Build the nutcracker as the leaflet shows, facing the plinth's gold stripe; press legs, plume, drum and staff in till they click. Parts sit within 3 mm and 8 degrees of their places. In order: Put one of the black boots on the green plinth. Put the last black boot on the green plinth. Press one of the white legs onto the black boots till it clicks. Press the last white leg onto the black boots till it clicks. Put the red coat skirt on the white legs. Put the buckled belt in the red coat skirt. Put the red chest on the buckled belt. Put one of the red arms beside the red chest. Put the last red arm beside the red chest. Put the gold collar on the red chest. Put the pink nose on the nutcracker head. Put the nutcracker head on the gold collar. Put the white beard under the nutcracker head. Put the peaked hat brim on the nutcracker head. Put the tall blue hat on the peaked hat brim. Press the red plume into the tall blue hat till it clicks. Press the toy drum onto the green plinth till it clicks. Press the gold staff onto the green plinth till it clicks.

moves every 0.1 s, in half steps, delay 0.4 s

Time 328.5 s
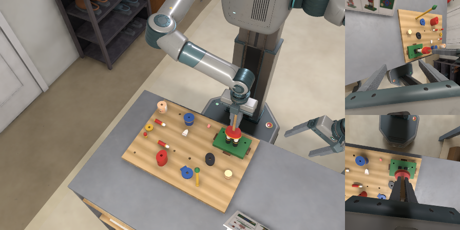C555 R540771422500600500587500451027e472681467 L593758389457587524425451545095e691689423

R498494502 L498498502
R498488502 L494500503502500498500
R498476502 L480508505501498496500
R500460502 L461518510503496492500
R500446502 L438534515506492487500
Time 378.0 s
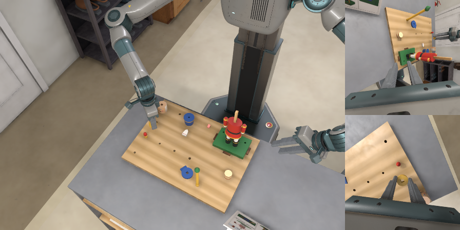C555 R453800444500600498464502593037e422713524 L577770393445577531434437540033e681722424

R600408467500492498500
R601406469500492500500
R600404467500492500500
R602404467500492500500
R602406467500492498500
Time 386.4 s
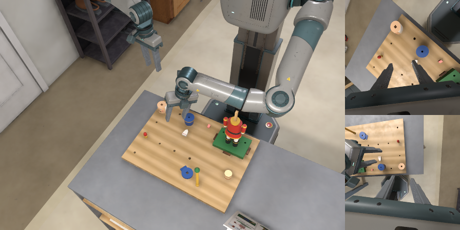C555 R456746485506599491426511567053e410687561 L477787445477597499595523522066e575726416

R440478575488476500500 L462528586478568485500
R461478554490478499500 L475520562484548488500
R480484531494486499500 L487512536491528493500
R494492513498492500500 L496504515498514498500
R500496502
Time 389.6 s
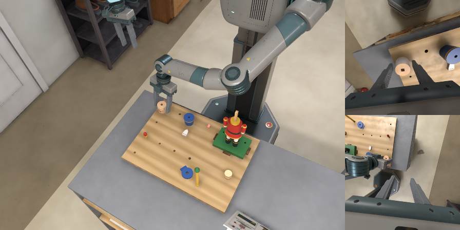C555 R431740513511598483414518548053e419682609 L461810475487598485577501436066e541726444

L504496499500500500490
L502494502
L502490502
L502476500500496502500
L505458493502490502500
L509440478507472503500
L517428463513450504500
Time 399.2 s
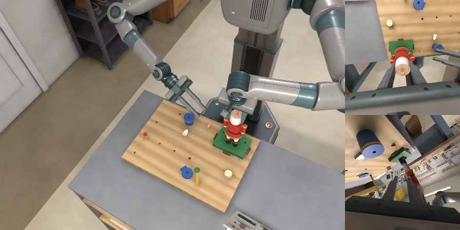C555 R510783443565533432569437535032e419726551 L540759421509598517412500547044e619693396

R498534514551522543500
R496534517549522543500
R496532517547524546500
R496530517545524546500
R496526515541522545500
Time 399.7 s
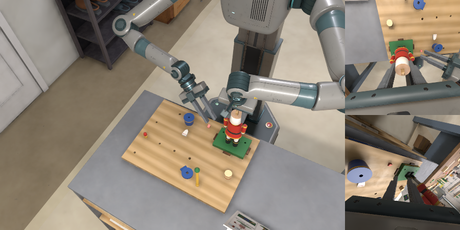C555 R518795443546571446580441491032e425731534 L540759421509598517412500547044e619693396

R494522515536520541500
R496514513527516532500
R497508508518512524500
R497504507510506513500
hold
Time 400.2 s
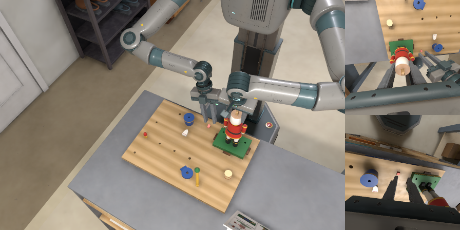C555 R517803447510595472589479460032e438729507 L540759421509598518412500547044e619693396

hold
hold
hold
hold
hold
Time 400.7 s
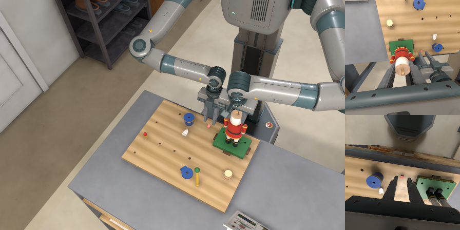C555 R517805448492599485587500451032e448728495 L541759421509598518412500547044e619693396

hold
R498500502 L500500502
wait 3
R498508500
R498520498498500502500
R495534497
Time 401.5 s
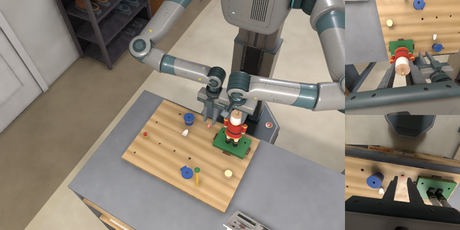C555 R516805448492599485587500451032e448728495 L540759421509598518412500547044e619693396

R497538496
R496532499
R498522498
hold
hold
R500500502
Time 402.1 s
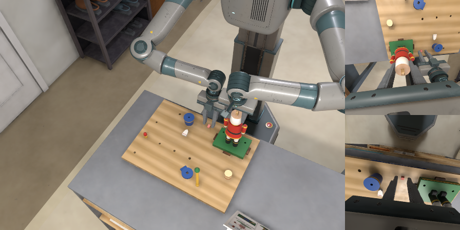C555 R516810447491598485587501451032e449730496 L540759421509598518412500547044e619693396

hold
hold
R500498502500500500468
hold
hold
hold
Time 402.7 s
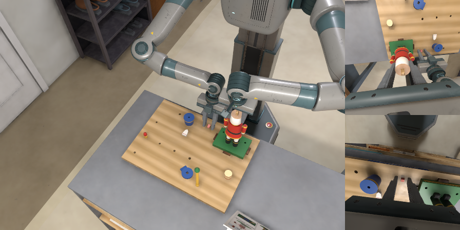C555 R515813447491598485587501451032e449732496 L540759421509598518412500547044e619693396

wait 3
R500492502
R500486502
R500470502
R500456500
R499440494492500501500
R496430486482500503500
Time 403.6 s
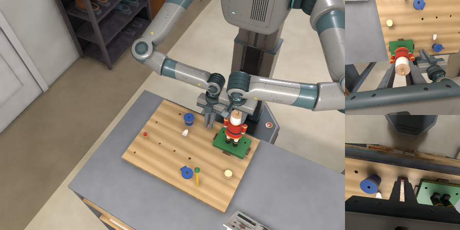C555 R515813447491598485587501451011e449732496 L540759421509598518412500547044e619693396

R494422473466498503500
R490416461454498503500
R487412453444496504500
R487410451436496505500
R487410451434496506500
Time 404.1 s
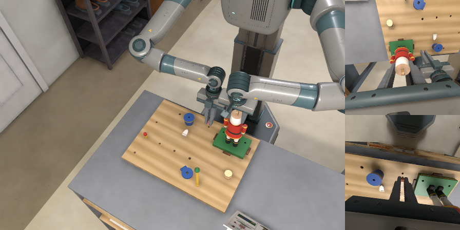C555 R515803446490598480587499451011e447727495 L540759421509598518412500547044e619693396

R487412453432496506500
R487412455432498506500
R492416461432498508500
R505432481435498509500
R519454507436500515500
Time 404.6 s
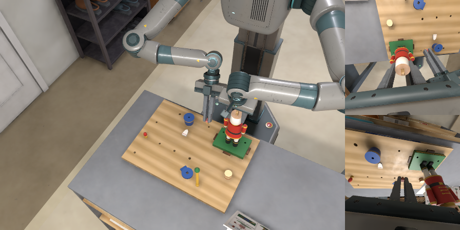C555 R512783435489580441589481458011e441723500 L540759421509598518412500547044e619693396

R541484543438504519500
R558508568441508523500
R575516574447512526500e604642531
R584512563454516531500e622650547
R591488529466524533500e643640542
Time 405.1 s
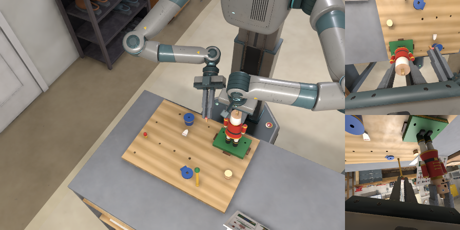C555 R512767428486540409591469472011e440731507 L540759421509598518412500547044e619693396

R594466496477530538500e659616525
R592448468487532538500e667590510
R585444459493532535500e661570509
R564452465496526527500e629548512
R541466476499516518500e589530513
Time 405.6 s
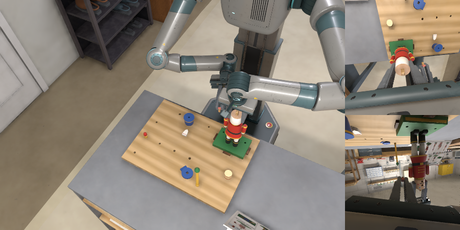C555 R528767440473498404594479474011e463762514 L540759421509598517412500547044e619693396

R519482489499508510500e544516512
hold
hold
R500498502
hold
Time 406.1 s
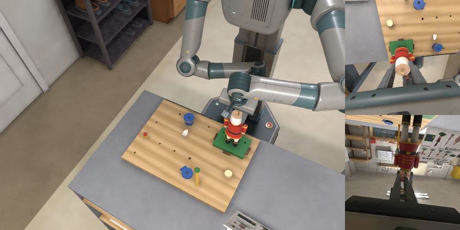C555 R545756433454483413588499453011e497778517 L541758421509598518412499547044e619693396

R502498502
R500498498e501502504
R497498492e503504510
R494498489e504506512
R492498487e504506512
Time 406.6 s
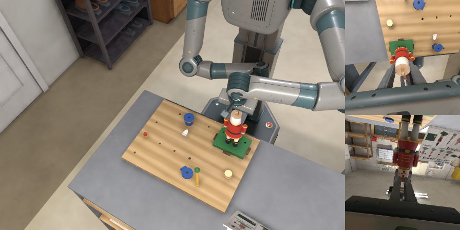C555 R545755432453482413588501452011e499779518 L541759421509598518412500547044e619693396

R492498485e499504506
R490498485
R490500487
R490498487
R493498491
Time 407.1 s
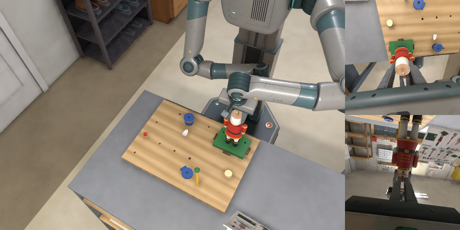C555 R545755430453482413588500452011e500780520 L541759421509598518412500547044e619693396

R495498495
R498498498
hold
R498498500500500502500
hold
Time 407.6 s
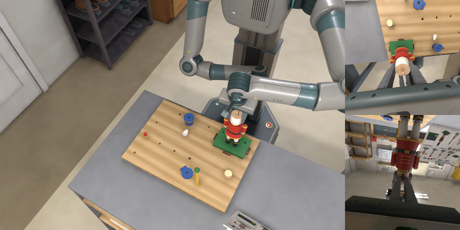C555 R543755426453482413588500452011e499779519 L541759421509598518412500547044e619693396

hold
R498498500500500500531
hold
hold
hold
hold
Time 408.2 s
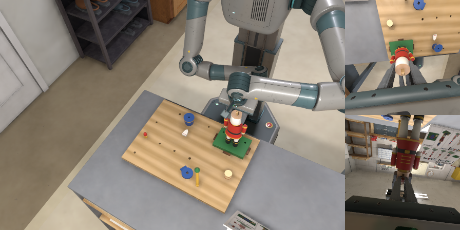C555 R543755426453482413588501452011e499779519 L541758421509598518412500547044e619693396

R503498508
R506500513
R510504529
R514510542502500498500
R506524556509500493500
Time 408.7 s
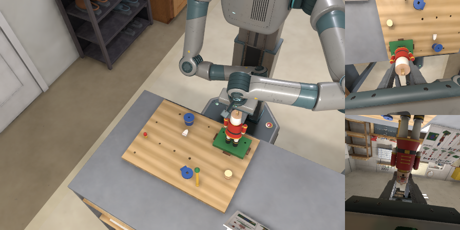C555 R543755426453482413588501452042e499779519 L541759421509598518412500547044e619693396

R489540564518498487500e489518550
R459558565533498479500e466516561
R431570556545498473500e449510566
R404574532552500468500e433500554
R386574508556500468500e420488534
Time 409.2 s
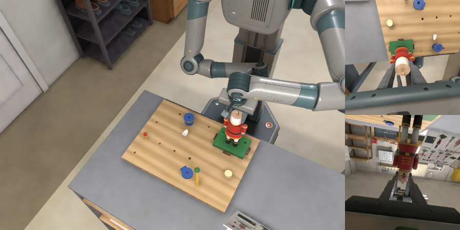C555 R545758434453487413588500452042e501782524 L541759421509598518412500547044e619693396

R375570488558500467500
R370566479558500467500
R374564480558502467500
R383564487558502467500
R398570493558502467500
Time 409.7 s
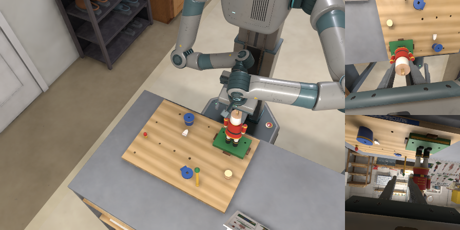C555 R525775441456530415589499454042e488783536 L541759421509598517412500547044e619693396

R411574499558502469500
R428576506558502471500
R441570511553502474500
R459554510542502480500
R475536510528502486500
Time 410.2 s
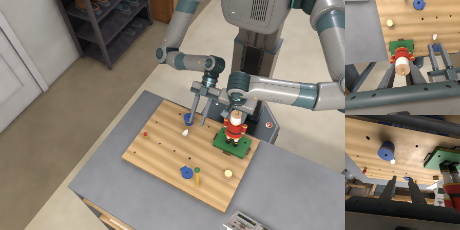C555 R498791437469574440588498452042e469775535 L540759421509598518412500547044e619693396

R489516506515502492500
hold
hold
hold
R500510500
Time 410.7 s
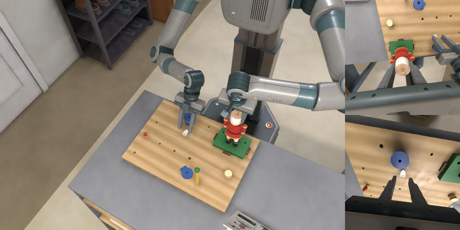C555 R487804438482593469587500450042e463770530 L540759421509598518412500547044e619693396

R497520496500500502500e508506501
R497532492e510508503
R496536488e510508503
R497530490
R497520494
R498508498
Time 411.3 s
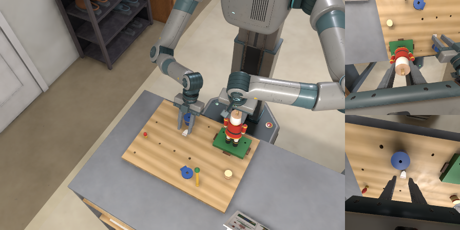C555 R486807438482594471586501450042e463770529 L540759421509598517412500547044e619693396

hold
hold
hold
R500498502500500500460
R500498502500500500460
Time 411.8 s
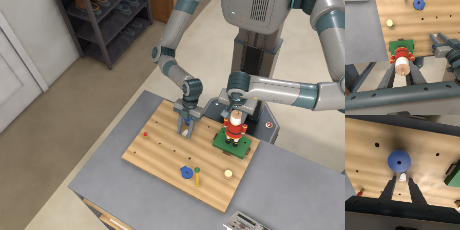C555 R486813436482594471586501450042e465771530 L540759421509598518412500547044e619693396

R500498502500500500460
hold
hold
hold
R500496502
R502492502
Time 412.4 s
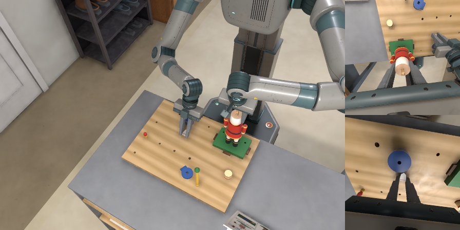C555 R486813436482594471586501450021e465771530 L540759421509598518412500547044e619693396

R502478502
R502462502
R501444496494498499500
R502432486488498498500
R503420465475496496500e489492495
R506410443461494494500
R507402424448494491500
